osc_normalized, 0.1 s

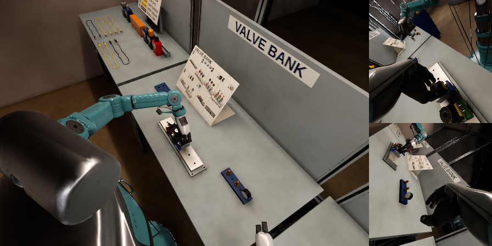R 481 -260 172, 50 19 -85, 45 78 44, 30, tips 15 24 125, 24 69 125, 6 69 125. L 460 271 107, 0 1 -100, -5 100 1, 23, tips 16 -28 124, 24 -66 125, 6 -66 125. Base. Camera 182 -229 977, 30 53 -79, 87 -49 0

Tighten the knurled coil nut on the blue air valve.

[0.000, 0.000, 0.000, 0.000, 0.000, 0.000, 0.37, 0.000, 0.000, 0.000, 0.000, 0.000, 0.000, 0.000, 0.000, 0.000, -0.001, 0.003, 0.001, 0.013, -0.001, 0.305, 0.41, 0.000, 0.000, 0.000, 0.006, -0.005, 0.000, 0.000, -0.006, 0.000, 0.000, 0.000, 0.000]
